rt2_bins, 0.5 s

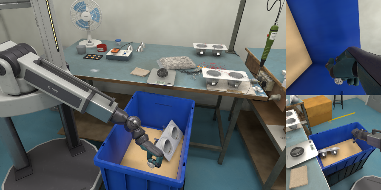R 558 384 608, 47 -37 -80, 64 77 2, 0, tips 37 66 101, 20 32 71, 4 29 74, -8 26 69, -19 29 65. Camera 1016 22 1387, -71 46 -54, 54 84 1

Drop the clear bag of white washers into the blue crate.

0 147 118 128 103 101 136 255 126 128 128 128 128 130 129 128 129 128 128 128 128 128 128
